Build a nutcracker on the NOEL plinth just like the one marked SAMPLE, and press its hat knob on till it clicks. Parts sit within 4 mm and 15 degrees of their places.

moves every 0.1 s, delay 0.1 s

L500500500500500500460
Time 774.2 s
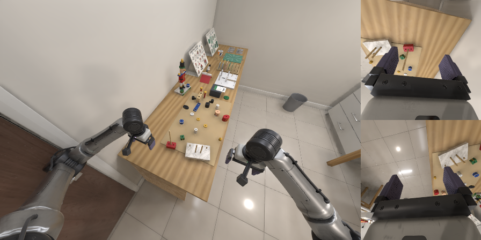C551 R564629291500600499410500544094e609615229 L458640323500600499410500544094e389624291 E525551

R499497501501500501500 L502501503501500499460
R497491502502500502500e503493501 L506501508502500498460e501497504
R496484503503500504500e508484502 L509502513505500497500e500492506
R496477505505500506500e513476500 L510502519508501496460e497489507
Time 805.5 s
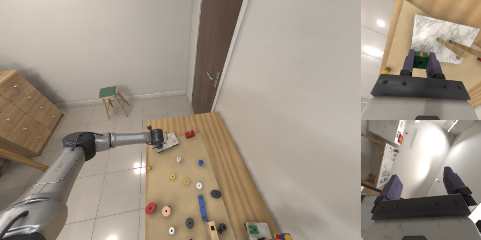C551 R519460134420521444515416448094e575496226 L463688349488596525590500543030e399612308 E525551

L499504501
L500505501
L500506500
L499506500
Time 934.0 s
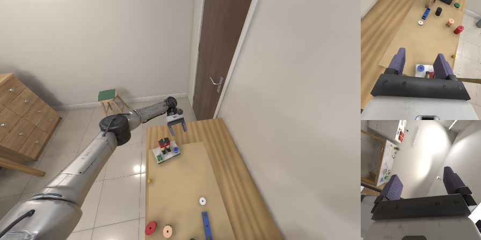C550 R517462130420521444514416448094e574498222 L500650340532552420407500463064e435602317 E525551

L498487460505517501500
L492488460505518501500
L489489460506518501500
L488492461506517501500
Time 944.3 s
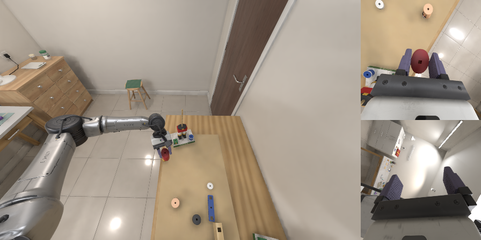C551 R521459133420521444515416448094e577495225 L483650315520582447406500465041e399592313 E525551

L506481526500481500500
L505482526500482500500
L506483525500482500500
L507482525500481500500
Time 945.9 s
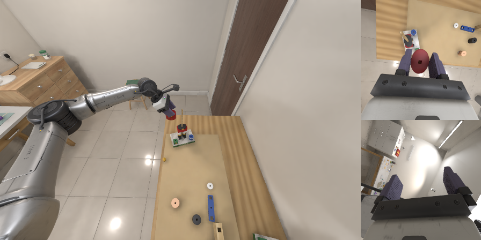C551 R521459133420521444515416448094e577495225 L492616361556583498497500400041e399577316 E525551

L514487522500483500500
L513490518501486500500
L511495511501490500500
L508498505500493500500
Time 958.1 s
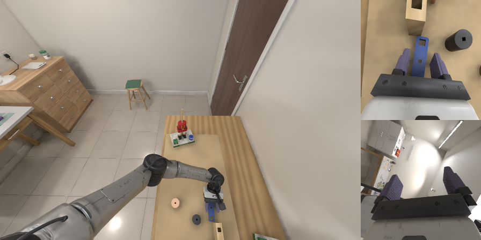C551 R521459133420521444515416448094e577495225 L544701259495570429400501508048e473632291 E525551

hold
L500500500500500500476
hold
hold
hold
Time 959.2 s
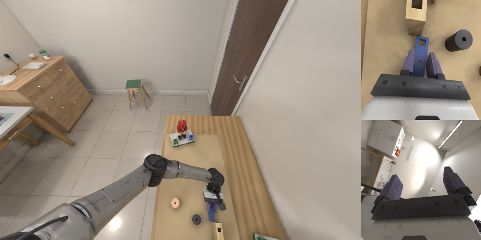C551 R521459133420521444515416448094e577495225 L544701259494570429400500508029e474632290 E525551

L498488502
L496482507500496500500
L493478512500492500500
L492481514500491500500
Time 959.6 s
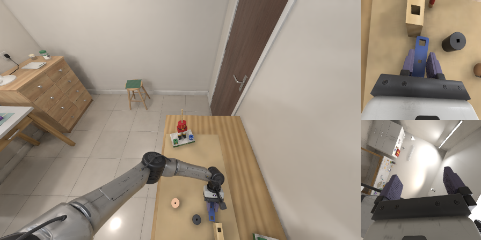C551 R521459133420521444515416448094e577495225 L544696260496570429400500506029e471630294 E525551

L494487512500493500500
L497493506
L499498502499499500500
hold
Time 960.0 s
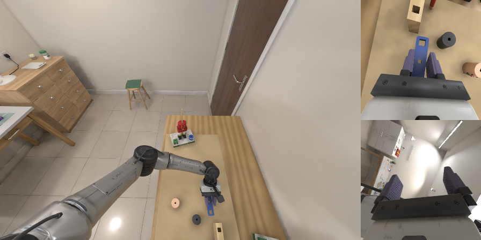C551 R521459133420521444515416448094e577495225 L541690265503571429400500496029e463628299 E525551

hold
L497494506500496500500
L493488514500492500500
L487483523501488500500
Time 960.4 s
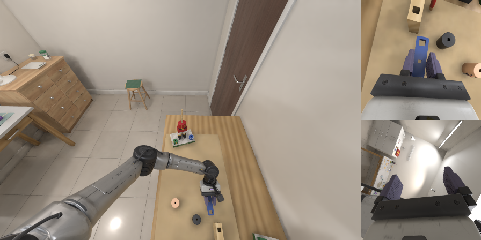C551 R521459133420521444515416448094e577495225 L541689266505570429400500493029e462627300 E525551

L485479528500485500500
L482476532500483500500
L478475535500482500500
L476474536500482500500
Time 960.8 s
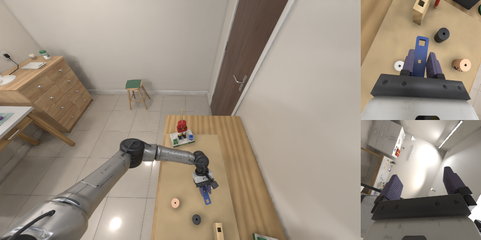C551 R521459133420521444515416448094e577495225 L534680278520571432404500472029e447623307 E525551

L476473537499482500500
L479472537499481500500
L481472537500481500500
L479474538500482500500e464479505
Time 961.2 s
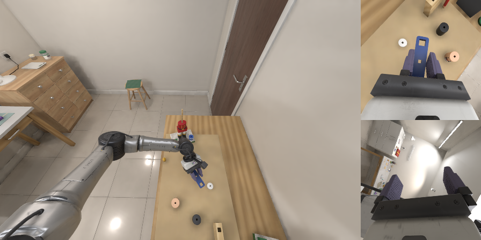C551 R521459133420521444515416448094e577495225 L524668294538570440416500446029e427616312 E525551

L477475539500482500500
L478474539500481500500
L480474537500481500500
L480473536500481500500
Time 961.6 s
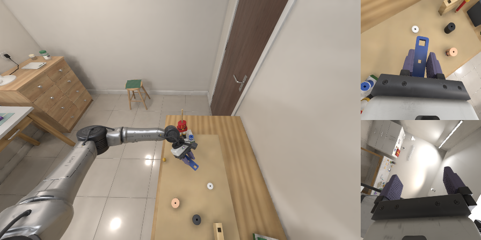C551 R521459133420521444515416448094e577495225 L515658309552571452432500427029e412607313 E525551

L478473537500481500500
L477473538500482500500
L477473540500482499500
L477474541500481500500
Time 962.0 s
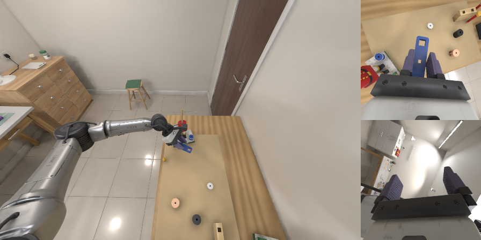C551 R521459133420521444515416448094e577495225 L505644327565571471459500409029e400599311 E525551

L476475541500481500500
L477475540500481500500
L478475538500481500500
L479473538501481500500
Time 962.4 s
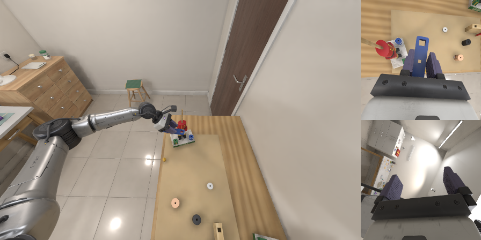C551 R521459133420521444515416448094e577495225 L494633345571570490487500401029e391592309 E525551

L481473537501482500500e491481499
L487476534500484500500e498485502
L495482530500486500500
L504490521500490500500
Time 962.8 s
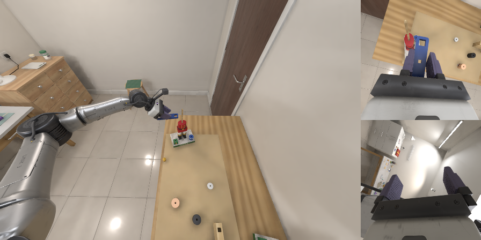C551 R521459133420521444515416448094e577495225 L486621361571570510514500401029e388585309 E525551

L509494514500493500500
L508497508500495500500
L504499504
hold
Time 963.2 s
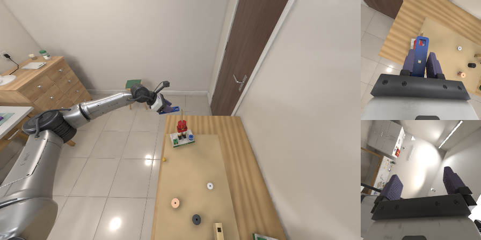C551 R521459133420521444515416448094e577495225 L489618368569570518526500403029e392585311 E525551

L501500500
hold
hold
hold
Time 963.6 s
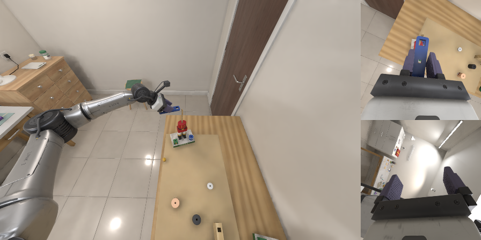C551 R521459133420521444515416448094e577495225 L489618369569570518526500403029e392585312 E525551

L506499501
L513499503500499500500
L521501505
L526502507
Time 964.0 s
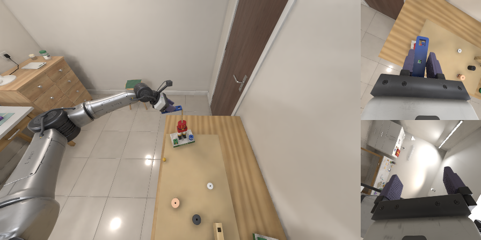C551 R521459133420521444515416448094e577495225 L493618370569570519527500404029e394585313 E525551

L528501507
L526500507501499501500
L520501505
L514501503
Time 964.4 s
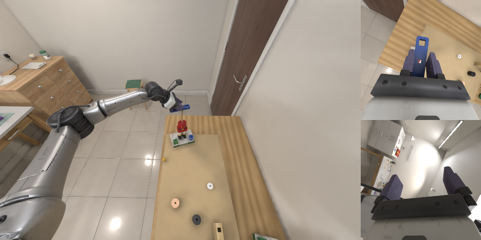C551 R521459133420521444515416448094e577495225 L505619372568571520527500404029e405586317 E525551

L508501501
L504502501
L501504500
L499505499
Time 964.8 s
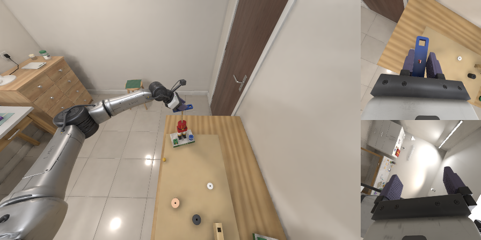C551 R521459133420521444515416448094e577495225 L508620373568571520528501404029e409586318 E525551

L499506499
L500506500
L500504500
hold
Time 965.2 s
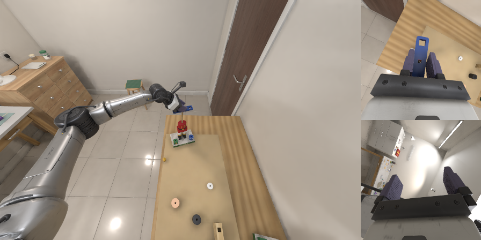C551 R521459133420521444515416448094e577495225 L508622373568571520528501404029e409587318 E525551

hold
hold
L500506499
L499513499
L500521500
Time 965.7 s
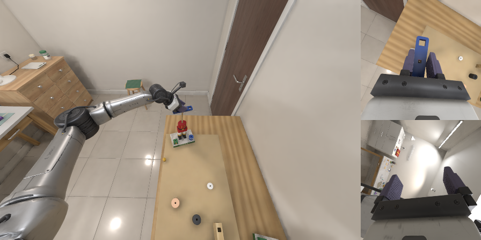C551 R521459133420521444515416448094e577495225 L508623373568571520528501404029e409588318 E525551

L501527500
L502535499
L501538499e505514498
L500537499
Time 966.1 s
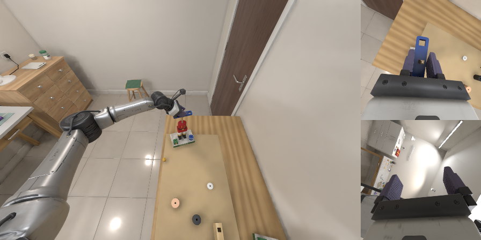C551 R521459133420521444515416448094e577495225 L508635373568571520528501404029e410593317 E525551

L500532500
L500524500
L500517501
L500510501
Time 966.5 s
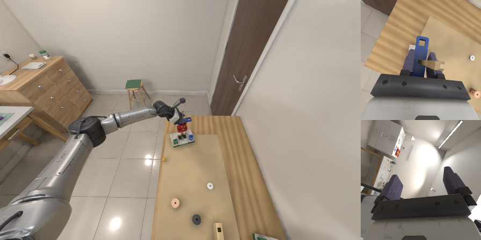C551 R521459133420521444515416448094e577495225 L508649372568571520528501404029e412599316 E525551

L500506500
hold
hold
L500501499499500500515
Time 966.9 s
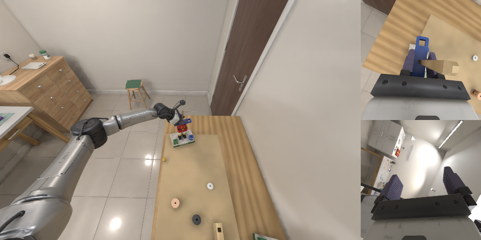C551 R521459133420521444515416448094e577495225 L508652373568571520528501404029e413601316 E525551

L500501499499500500509
hold
hold
hold
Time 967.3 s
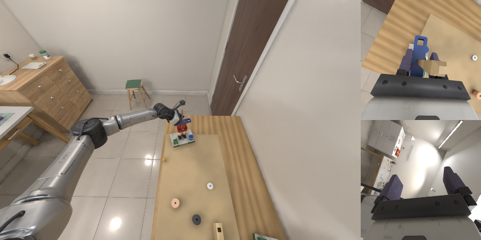C551 R521459133420521444515416448094e577495225 L508652372568571520528500404043e413601316 E525551

L496497500
L491493498
L485490494
L482488488500500500516
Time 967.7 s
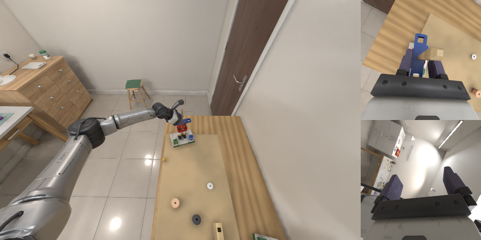C551 R521459133420521444515416448094e577495225 L505650372568571520528500404038e411600315 E525551

L486488477500501500500
L493488467500503500500
L507491459500504500500
L520495456500504500500
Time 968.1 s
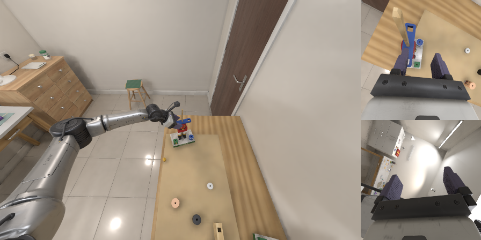C551 R521459133420521444515416448094e577495225 L501645360568571518525501403054e400596313 E525551

L527498456500504499500
L529501457499504500500e512504504
L528504458499504500500
L529506459500504500500
